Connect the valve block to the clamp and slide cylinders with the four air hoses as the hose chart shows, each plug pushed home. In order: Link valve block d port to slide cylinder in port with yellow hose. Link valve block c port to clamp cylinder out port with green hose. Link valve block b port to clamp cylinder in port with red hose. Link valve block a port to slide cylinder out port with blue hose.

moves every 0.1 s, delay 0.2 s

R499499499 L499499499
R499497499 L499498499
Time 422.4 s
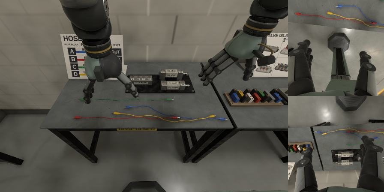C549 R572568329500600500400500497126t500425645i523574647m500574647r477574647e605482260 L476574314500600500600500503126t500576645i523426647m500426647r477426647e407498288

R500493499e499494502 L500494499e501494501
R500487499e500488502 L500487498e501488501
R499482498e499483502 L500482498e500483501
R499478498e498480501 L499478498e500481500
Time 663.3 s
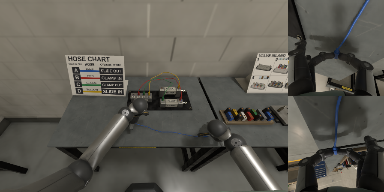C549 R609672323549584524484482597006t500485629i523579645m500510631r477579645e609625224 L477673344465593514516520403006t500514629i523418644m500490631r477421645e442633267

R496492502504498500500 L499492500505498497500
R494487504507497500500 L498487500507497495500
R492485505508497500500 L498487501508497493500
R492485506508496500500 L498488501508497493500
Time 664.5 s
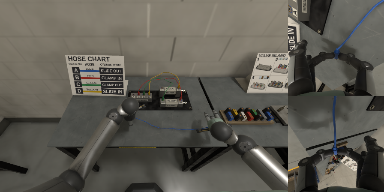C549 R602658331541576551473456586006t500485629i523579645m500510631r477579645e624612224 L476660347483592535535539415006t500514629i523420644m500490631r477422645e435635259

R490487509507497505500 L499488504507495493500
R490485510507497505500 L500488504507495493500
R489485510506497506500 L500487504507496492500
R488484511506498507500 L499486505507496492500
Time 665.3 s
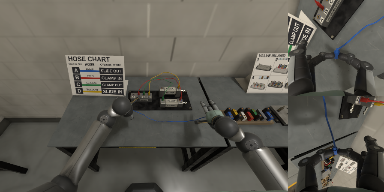C549 R593647340525570566476438575006t500485629i523579645m500510631r477579645e612622221 L477650352495586551555545430006t500514629i523420644m500490631r477422645e430636256

R485484514505501511500 L499485508506496492500
R484484515504502512500 L499485509506496492500
R485484515504502513500 L500485509506495492500
R484486516503502513500t500509495i500499500m500487493r500499501 L500486509505495492500
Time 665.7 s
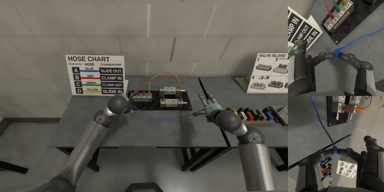C549 R587639348513567573487428569006t500485629i523579645m500510631r477579645e590635229 L477643356502580560566544439006t500514629i523420644m500490631r477422645e429636255

R484487517502502514500t500508496m500489494e479499541 L500487509505495492500
R485488517502503515500t500508495m500488493e499495534 L501488510505495492500
R486489516501503515500e512493529 L500489510504496492500
R487490517500503515500m500488493e519492525 L500490509503496492500
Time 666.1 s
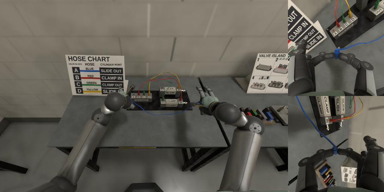C549 R580633355502565576505424565006t500486629i523578645m500510631r477579645e573639246 L478637360507575566576539448006t500514629i523420644m500490631r477422645e429635255

R489491516499504516500e524490519 L502492508503495492500
R488493515499504516500e523490517 L501493509503495492500
R487495515498504516500t500508495m500487492e516491516 L500494509502496492500
R487495515497504516500t500507495m500488493e513491517 L500495509502496491500
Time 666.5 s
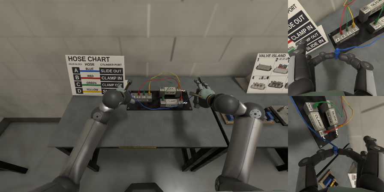C549 R574629363491564576526428564006t500486629i523578645m500510631r477578645e580635257 L478633365511570571584532455006t500514629i523420644m500490631r477422645e431636256

R488494516497505516500e513489517 L500496510502495491500
R488496515496505515500t500508495e513490516 L500497509501495492500e508500504
R488495516496504516500e512489516 L500496510501496492500
R488495516495504516500m500487492e511488516 L500496510502496493500
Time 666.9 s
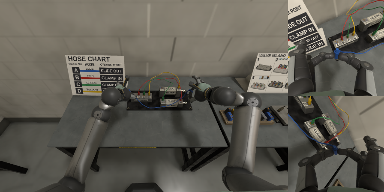C549 R568627370481564574547439564006t500486629i523578645m500510631r477578645e587631264 L478631370515566573590522462006t500514629i523420644m500490631r477422645e437636255

R488496515495505515500m500488493e510488517 L501497510501496493500
R488496515495505514500e509488516 L500497511501496492500
R489496516494504514500e508487517 L501497510501497492500
R489496516493504515500e507486517 L501497510501497493500
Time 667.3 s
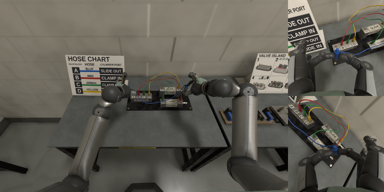C549 R564626377472564571562456565006t500486629i523578645m500510631r477578645e592626271 L478630374517564575594513468006t500514629i523420644m500490631r477422645e441636256

R488497516493505515500e506487517 L501497511500496493500
R488497517493505514500e506487517 L500497512500496493500
R489498516492505513500e505486517 L500498512500497493500
R490497516492505513500e503485517 L500499512500497494500e507496509
